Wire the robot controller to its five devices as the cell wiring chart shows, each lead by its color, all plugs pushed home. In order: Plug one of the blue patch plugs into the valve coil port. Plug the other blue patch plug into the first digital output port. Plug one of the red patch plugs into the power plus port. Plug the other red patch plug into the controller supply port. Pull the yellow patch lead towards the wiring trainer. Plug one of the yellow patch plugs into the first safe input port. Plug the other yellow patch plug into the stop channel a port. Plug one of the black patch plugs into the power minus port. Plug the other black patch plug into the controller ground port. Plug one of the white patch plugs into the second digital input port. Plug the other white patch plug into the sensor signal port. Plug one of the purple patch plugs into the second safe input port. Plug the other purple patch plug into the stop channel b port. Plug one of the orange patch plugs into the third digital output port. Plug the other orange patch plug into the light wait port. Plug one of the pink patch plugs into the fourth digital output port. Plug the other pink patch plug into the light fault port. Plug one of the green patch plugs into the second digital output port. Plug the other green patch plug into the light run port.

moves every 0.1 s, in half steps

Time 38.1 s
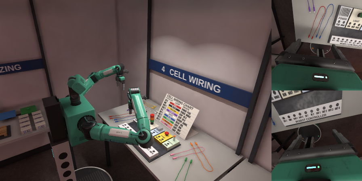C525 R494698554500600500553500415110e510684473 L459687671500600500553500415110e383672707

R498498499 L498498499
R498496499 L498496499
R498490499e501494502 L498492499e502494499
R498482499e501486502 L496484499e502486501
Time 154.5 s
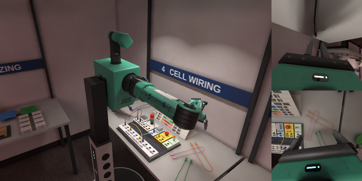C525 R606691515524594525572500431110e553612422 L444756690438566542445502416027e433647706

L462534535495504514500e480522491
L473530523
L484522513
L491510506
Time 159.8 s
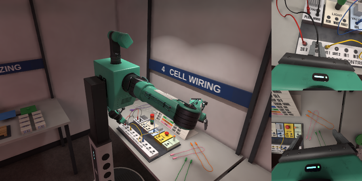C525 R606691515524594525572500431110e553612422 L478753610554576536556500417011e416689674

hold
hold
L498504499
L497510498
L495510497
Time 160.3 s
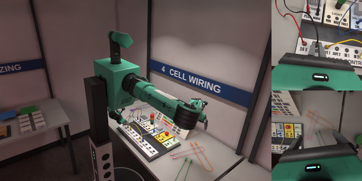C525 R606691515524594525572500431110e553612422 L478755610554576537556500417011e416690674

L497510498
L497510501
L497508501
L497506501
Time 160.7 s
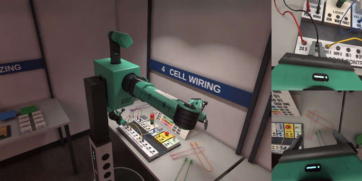C525 R606691515524594525572500431110e553612422 L477757610554576537556500417011e416690673

hold
hold
hold
L498506499e509502501
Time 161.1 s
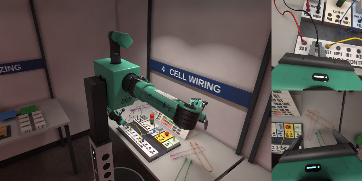C525 R606691515524594525572500431110e553612422 L477757610554576537556500417011e416690673

L498512499
L498514499
L498516499
L498518499
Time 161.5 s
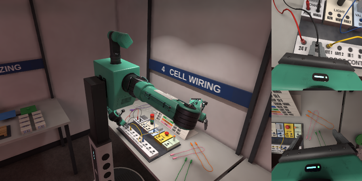C525 R606691515524594525572500431110e553612422 L477759610554575537556501417011e417691673

L498516499
L498516499
L498514499496500502514
L500510500496500502508
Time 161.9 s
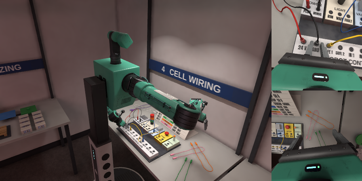C525 R606691515524594525572500431110e553612422 L477760609554575537556500417025e417691672

L501496503
L496492502499502502500
hold
L497498501
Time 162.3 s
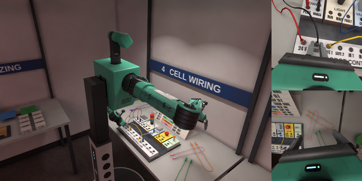C525 R606691515524594525572500431110e553612422 L477760610554576536556500417019e417691673

hold
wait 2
L487482494
L474460485500500500507e492498502
L459436475e485498497
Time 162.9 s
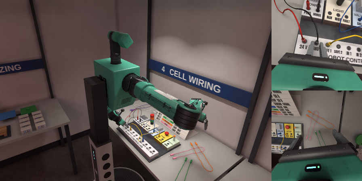C525 R606691515524594525572500431110e553612422 L475756608554576536556500417022e415690673

L459422479500498500500e478496497
L487420523499488502500e484482516
L522424575501478503500e495466540
L539438606499468502500e498454549
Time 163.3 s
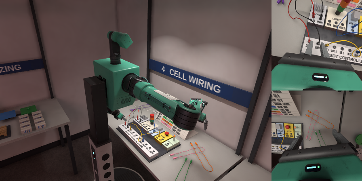C525 R606691515524594525572500431110e553612422 L473739613549577540562501422026e412686677

L540454616497462501500e495450550
L532466621493460496500e485440550
L522476621490460491500e471430550
L514482625481458485500e454412554
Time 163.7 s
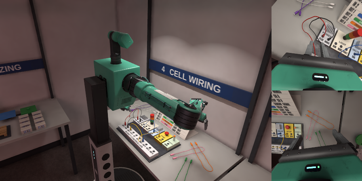C525 R606691515524594525572500431110e553612422 L481731639538579549582495444026e409673688

L510488628473456479500e442396550
L511496623464454475500e438388542
L518502616456456473500e444390532
L527508600450458474500
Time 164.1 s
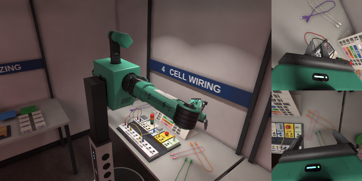C525 R606691515524594525572500431110e553612422 L484730665536584539593470479026e397650697

L532512584446460476500
L538518572445464478500
L545520566444466479500
L548524554448470484500
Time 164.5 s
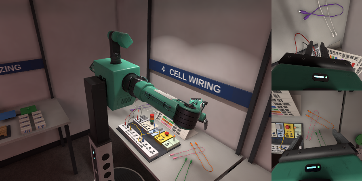C525 R606691515524594525572500431110e553612422 L493734682543589514587455522026e393640700

L550524544453474488500
L551524532456476490500
L550522526460478492500
L548520522464482493500
